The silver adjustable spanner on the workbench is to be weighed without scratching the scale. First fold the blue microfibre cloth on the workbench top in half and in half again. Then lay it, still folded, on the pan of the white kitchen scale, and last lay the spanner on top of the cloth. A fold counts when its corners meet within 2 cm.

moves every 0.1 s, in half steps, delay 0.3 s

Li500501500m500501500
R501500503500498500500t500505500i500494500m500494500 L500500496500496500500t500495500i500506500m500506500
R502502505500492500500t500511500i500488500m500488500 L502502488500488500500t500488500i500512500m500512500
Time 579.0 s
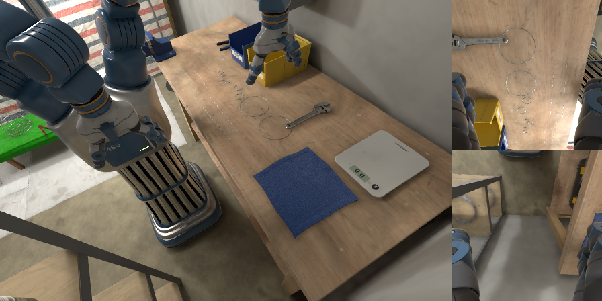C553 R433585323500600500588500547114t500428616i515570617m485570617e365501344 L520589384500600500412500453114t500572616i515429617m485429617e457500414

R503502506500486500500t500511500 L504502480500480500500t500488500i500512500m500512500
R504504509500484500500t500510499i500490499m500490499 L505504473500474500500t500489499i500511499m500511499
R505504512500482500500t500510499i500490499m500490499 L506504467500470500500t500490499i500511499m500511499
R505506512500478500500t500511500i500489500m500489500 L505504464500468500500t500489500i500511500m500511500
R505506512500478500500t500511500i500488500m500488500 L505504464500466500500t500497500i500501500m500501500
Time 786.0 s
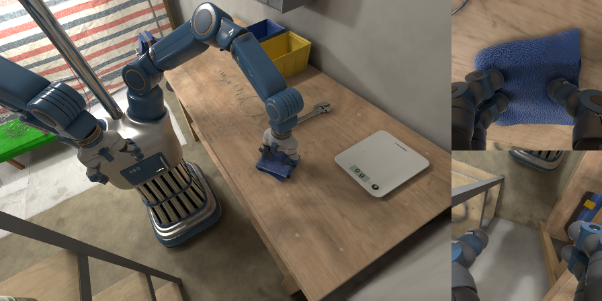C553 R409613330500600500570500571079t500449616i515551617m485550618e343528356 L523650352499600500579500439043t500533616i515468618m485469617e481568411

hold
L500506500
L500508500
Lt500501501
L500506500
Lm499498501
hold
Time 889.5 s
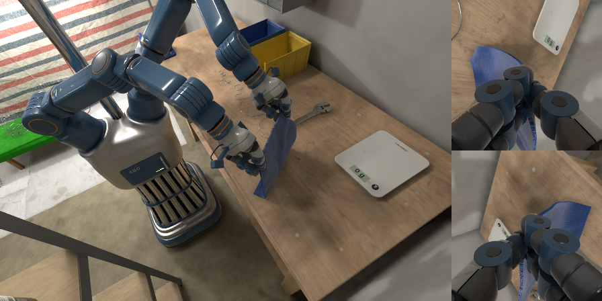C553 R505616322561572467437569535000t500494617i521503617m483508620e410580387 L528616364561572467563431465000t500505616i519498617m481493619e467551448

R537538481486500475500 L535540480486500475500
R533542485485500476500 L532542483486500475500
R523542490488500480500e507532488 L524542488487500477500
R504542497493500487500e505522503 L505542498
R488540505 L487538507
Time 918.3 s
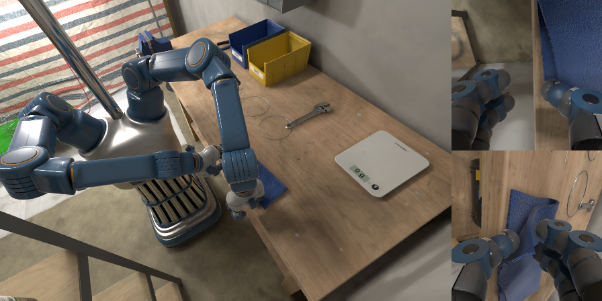C553 R476649351557569545554427542011t500482616i515517618m485516618e373588315 L494653313501600500588499547028t500526616i515475618m485476618e476580386

Rt500506500i500493499
R498502499t500506500i500494498
Rt500506500i500495498
Rt500507499 Lt500501500
Rt500502498m500496498
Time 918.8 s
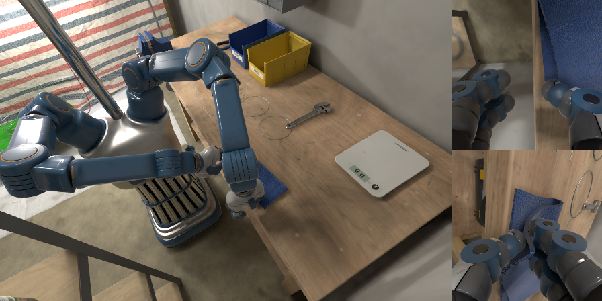C553 R476649350556570544555428543000t500489617i515510620m485509620e373588315 L494653313501600500588499547028t500526616i515475618m485476618e476580386

Rt500501498m501500500
Rt500505497i500498499m501498499
Rt500511494i500495497m501495497
Rt500515492i500491496m501491496
Rt500516491i500490495m501490495
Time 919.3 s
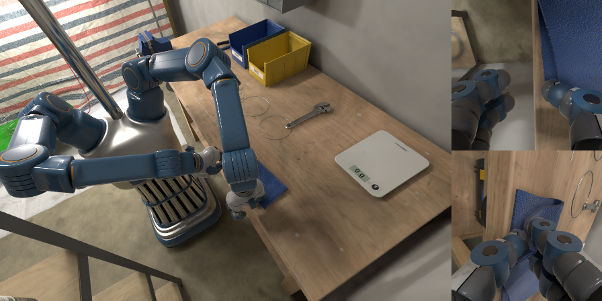C553 R476649350556570544555428543000t500490618i515509620m484509620e373588315 L494654313501600500588499547028t500526616i515475618m485476618e476580386

hold
hold
Rt500513491m501489494
Lt500502501
hold
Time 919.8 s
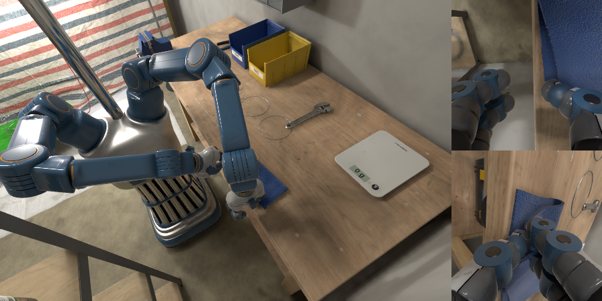C553 R476649350556570544555428543000t500494617i517509620m483510621e373588315 L494654313500600500588499547028t500526615i515475618m485476618e476580386

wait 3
R505490503 Lt500501502
R512480507503502499500
R514476507504504497500e504500502
R513476509503504495500
R513476509502504496500
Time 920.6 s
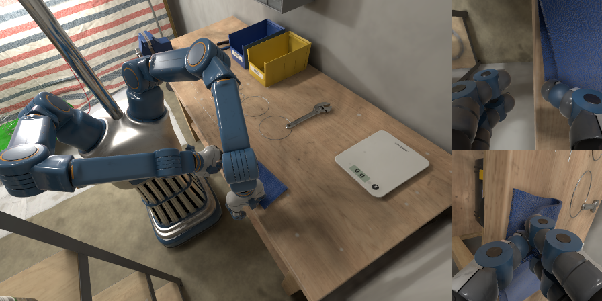C553 R477647351557569544555428542000t500496616i519507619m482509620e373587315 L494653313501600500588499547028t500526616i515475618m485476618e476580386

R514478512502506496500
R513484518502506496500 Lt500502500
R511486522501508498500
R510490523500508500500
R509494525500510500500
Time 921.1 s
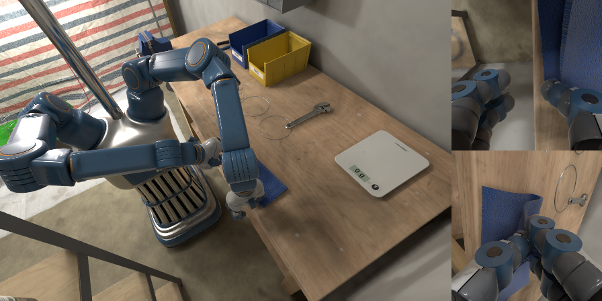C553 R481642354561566543554425538000t500496616i519507619m482509620e374585317 L494653313501600500588499547028t500526617i515475618m485476618e476580386

R508496524500510500500
R505496521500508500500
R503498511
hold
hold
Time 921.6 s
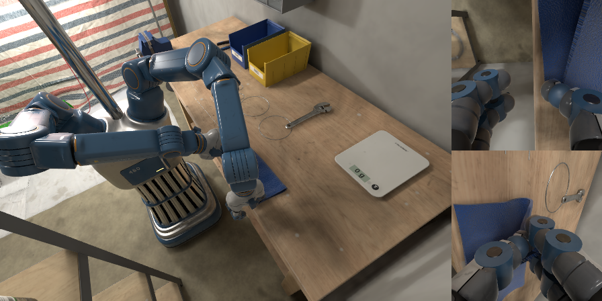C553 R483640361565566538557425533000t500496616i519507619m482509620e378576322 L494654313501600500588499547028t500526616i515475618m485476618e476580386

hold
R496508503503502495500
R493518505505502491500
R488524505507502490500
R488526505507502490500
R490528506506502489500
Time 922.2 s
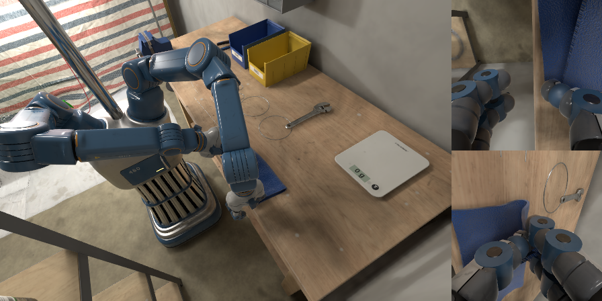C553 R482641362567564538556423531000t500496616i519507619m482509620e377577322 L494654313500600500588500547028t500526616i515475618m485476618e476580386

R491528504505502491500 Lt500501501
R494526503504502493500
R494522503503502495500
R496514503
hold
